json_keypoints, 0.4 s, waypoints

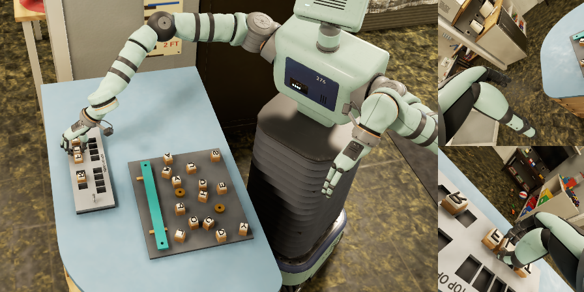R 671 -461 40, 0 0 -100, 83 -56 0, 20, tips 13 22 104, 18 55 106, 3 56 105. L 484 283 336, 0 0 -100, -100 0 0, 81, tips 13 10 103, 18 -89 104, 3 -90 105. Base. Camera 1359 541 1308, -57 -39 -72, -63 77 8
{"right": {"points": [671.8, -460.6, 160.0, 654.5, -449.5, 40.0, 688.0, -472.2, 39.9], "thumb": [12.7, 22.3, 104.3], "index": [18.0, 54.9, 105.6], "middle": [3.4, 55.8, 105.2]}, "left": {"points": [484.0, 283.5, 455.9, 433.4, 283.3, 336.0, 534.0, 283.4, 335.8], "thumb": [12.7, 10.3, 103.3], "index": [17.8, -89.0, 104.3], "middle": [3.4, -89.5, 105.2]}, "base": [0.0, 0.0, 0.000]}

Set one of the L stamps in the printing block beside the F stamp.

{"right": {"points": [672.5, -460.9, 157.2, 661.5, -454.1, 37.2, 682.5, -468.3, 37.2], "thumb": [15.5, 43.2, 97.3], "index": [17.8, 41.8, 100.6], "middle": [2.6, 48.8, 102.3]}, "left": {"points": [484.0, 283.2, 456.0, 433.6, 282.9, 336.0, 534.2, 283.1, 335.9]}}
